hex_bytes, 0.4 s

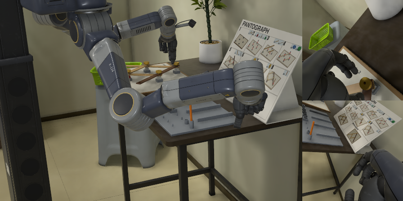R 203 495 1232, -8 95 30, 33 -26 91, 16, tips 18 25 107, 17 69 107, 6 43 74, -10 40 66, -22 39 60. L 59 552 2129, 0 100 0, -1 0 -100, 37, tips 15 -21 124, 24 -73 125, 7 -73 125, -10 -40 66, -22 -39 59. Base. Camera 629, -2 33 94, 100 6 0

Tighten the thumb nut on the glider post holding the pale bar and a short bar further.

8058027FE800800800D4E8008008008008008008008008008008008008008008004696F17DA80680760C98C800800800800800800800800800800800800800800800800800800
